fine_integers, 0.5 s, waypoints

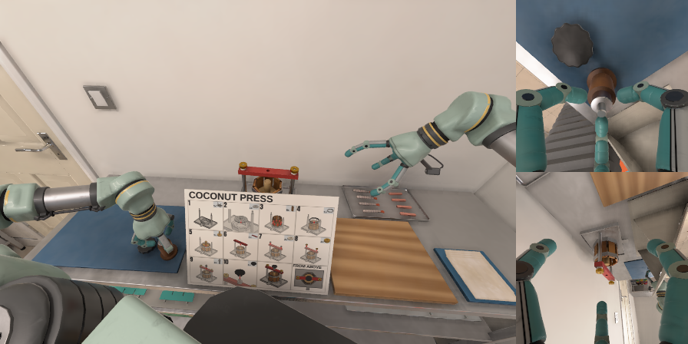R 629 -63 284, 0 56 -83, -86 42 28, 130, tips 0 -73 147, 63 36 147, -63 36 147. L 256 451 76, 0 0 -100, 97 23 0, 42, tips 0 30 132, 25 -15 132, -25 -15 133. Base. Head 26 40. Camera 102 39 641, 69 33 -65, 44 -90 0
62944,-6309,28384,-13747,23884,7306,12960,0,-7298,14672,6275,3629,14705,-6327,3629,14689,25600,45062,7620,-19529,-24572,22,4208,0,2952,13213,2472,-1471,13232,-2479,-1475,13264,0,0,0,4511,6997

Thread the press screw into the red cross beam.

62921,-6326,28412,-13745,23880,7312,12934,0,-7329,14604,6252,3647,14668,-6270,3656,14681,25591,45057,7122,-19540,-24603,-11,2424,0,2052,13213,1472,-871,13232,-1479,-874,13264,-11,10,-1,4504,6997
